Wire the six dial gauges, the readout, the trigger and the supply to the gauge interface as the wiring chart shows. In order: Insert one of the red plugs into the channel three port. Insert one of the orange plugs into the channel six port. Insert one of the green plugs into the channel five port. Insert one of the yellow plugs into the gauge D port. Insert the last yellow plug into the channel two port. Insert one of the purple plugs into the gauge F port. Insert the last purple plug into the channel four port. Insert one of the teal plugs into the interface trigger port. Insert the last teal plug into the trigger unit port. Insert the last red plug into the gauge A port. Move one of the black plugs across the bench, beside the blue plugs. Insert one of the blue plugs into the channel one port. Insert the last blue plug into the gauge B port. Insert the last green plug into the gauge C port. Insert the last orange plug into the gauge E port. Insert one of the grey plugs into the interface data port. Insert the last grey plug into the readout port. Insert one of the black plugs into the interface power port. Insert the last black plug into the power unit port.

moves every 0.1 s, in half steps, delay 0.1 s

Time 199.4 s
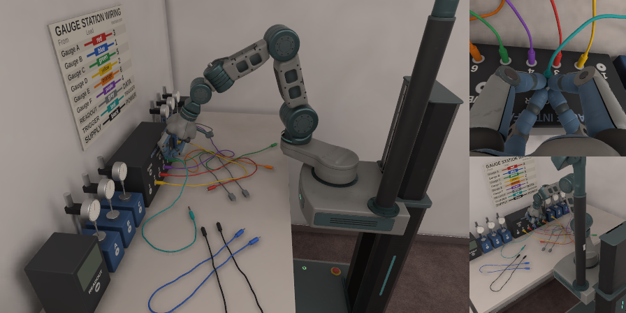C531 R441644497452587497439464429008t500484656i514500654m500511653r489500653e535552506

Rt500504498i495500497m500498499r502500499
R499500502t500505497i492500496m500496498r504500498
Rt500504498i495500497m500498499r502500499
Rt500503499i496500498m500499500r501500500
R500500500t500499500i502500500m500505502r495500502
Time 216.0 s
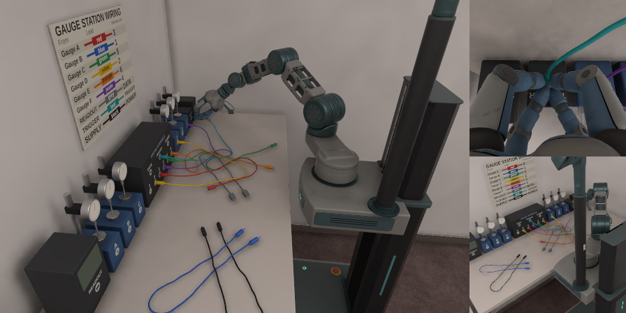C531 R454660615427568506446448434009t500482655i516500655m500511655r493500654e546582569

R491502498502500517500i480500488
R494502498502500523500
R496500499502500523500t500510495i484500491m500483490r515500491e518522512
R493500499502500517500t500508497i487500493m500486492r512500493
R484500500t500505498i491500495m500488493r510500494
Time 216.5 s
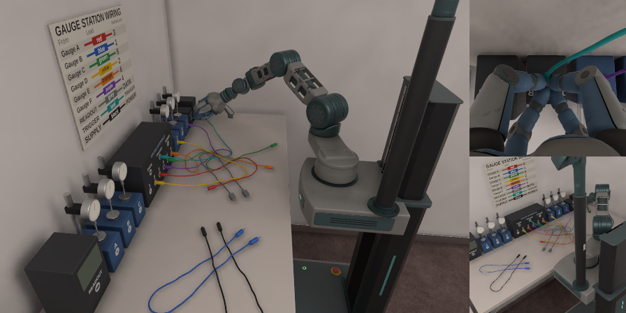C531 R453660615417556507455441433008t500484654i514500654m500511655r493500654e549585571

R477502499t500507497i488500494m500485492r513500492
R477504499t500509496i486500492m500483490r515500490
R483506499t500510495i487500493m500480488r518500488
R484506494t500509495i488500493m500479486r519500487
R484506494i489500493
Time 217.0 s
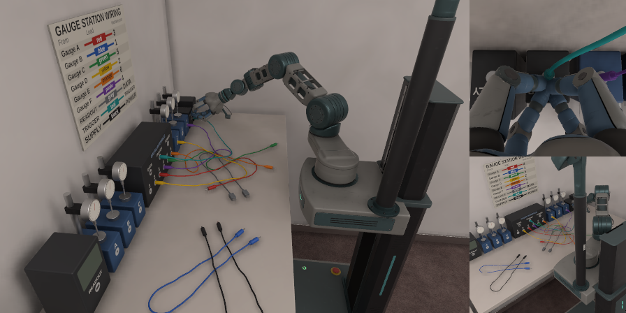C531 R450659616416554507456441433005t500486654i508500651m500511655r493500654e548587571

R481506495m500480487
hold
hold
R491502498i490500494m500481488r518500488
R498500499t500503498i496500498m500489493r509500493
R500500500t500495502i508500504m500503500r494500500
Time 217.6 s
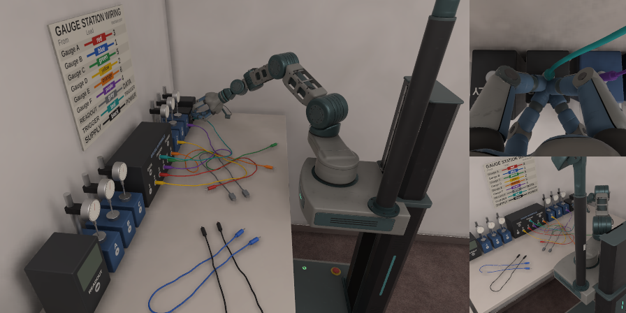C531 R450659616416554507456441433005t500487653i508500651m500511654r493500654e548587572

R500498497t500490504i515500506m500512503r484500503
R500500497i515500506m500512503r484500504
R506502499i513500506m500513504
R516502500500502497500m500512504r489500504
R528504497499504494500i502500501m500510503r490500503
